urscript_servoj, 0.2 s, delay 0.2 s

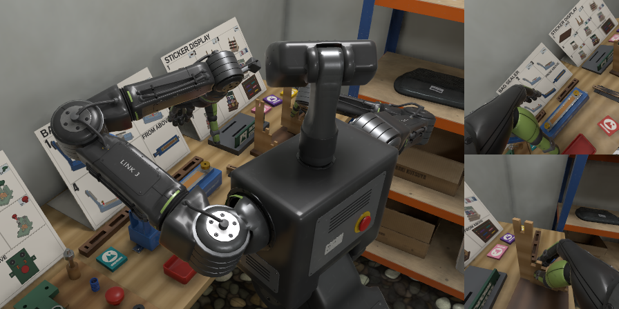R joints 13 69 -16 116 22 -88 121, 472 -483 98, 51 2 -86, 11 -99 5, 1, tips 16 39 125, 24 54 126, 7 55 125, -10 42 56, -22 42 51. L joints 110 17 -74 120 81 -108 100, 361 -4 304, 0 0 -100, -100 0 0, 96, tips 15 12 123, 21 -106 124, 4 -106 125, -13 -107 122, -28 -104 102. Torso joints 379. Base. Camera -399 578 946, 59 -53 -60, -67 -74 0
servoj([0.2298, 1.1994, -0.2789, 2.0256, 0.3924, -1.5406, 2.1114]) # right
rq_move(253) # right
set_thumb([0.016, 0.039, 0.125]) # right
set_index([0.024, 0.054, 0.126]) # right
set_middle([0.007, 0.055, 0.125]) # right
set_ring([-0.010, 0.042, 0.056]) # right
set_little([-0.022, 0.042, 0.051]) # right
servoj([1.9200, 0.2939, -1.2867, 2.0979, 1.4163, -1.8774, 1.7394]) # left
rq_move(0) # left
set_thumb([0.015, 0.012, 0.123]) # left
set_index([0.021, -0.106, 0.124]) # left
set_middle([0.004, -0.106, 0.125]) # left
set_ring([-0.013, -0.107, 0.122]) # left
set_little([-0.028, -0.104, 0.102]) # left
set_torso([0.379])
set_base([0.000, 0.000, 0.0000])

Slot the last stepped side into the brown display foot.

servoj([0.2257, 1.2018, -0.2765, 2.0192, 0.3938, -1.5320, 2.1098]) # right
rq_move(255) # right
set_thumb([0.019, 0.058, 0.117]) # right
set_index([0.022, 0.044, 0.122]) # right
set_middle([0.006, 0.047, 0.121]) # right
set_ring([-0.011, 0.042, 0.057]) # right
set_little([-0.021, 0.041, 0.052]) # right
set_base([0.000, 0.000, -0.0001])
